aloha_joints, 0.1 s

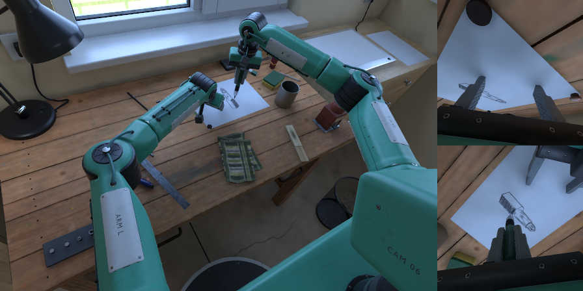R joints 87 36 -80 67 -95 97 -120, 737 -305 103, 0 0 -100, 51 86 0, 14. L joints 81 -2 -90 58 75 -52 11, 737 -193 18, 35 -44 -83, 79 62 0, 79. Torso joints 476. Base. Camera 158 205 699, 46 -39 -80, -48 -87 14
[1.410, -0.043, -1.563, 1.015, 1.310, -0.904, 0.200, 0.72, 1.521, 0.630, -1.395, 1.161, -1.667, 1.686, -2.088, 0.13, 0.476, 0.000, 0.000, 0.000]

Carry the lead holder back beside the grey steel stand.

[1.405, -0.047, -1.566, 1.005, 1.312, -0.905, 0.195, 0.72, 1.522, 0.630, -1.395, 1.160, -1.666, 1.688, -2.089, 0.00, 0.476, 0.000, 0.000, 0.000]
